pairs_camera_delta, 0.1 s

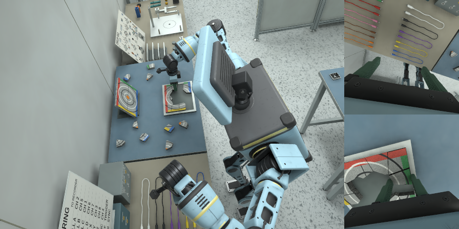R 20 -185 1699, 15 58 80, -6 -81 59, 48. L 37 308 998, 16 57 80, -19 -78 59, 110. Base. Camera 2158, -15 -57 -80

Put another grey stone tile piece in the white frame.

R: position x=-1 y=+1 z=+3 rotation rx=+0.1 ry=-0.1 rz=-0.1 grip=-10
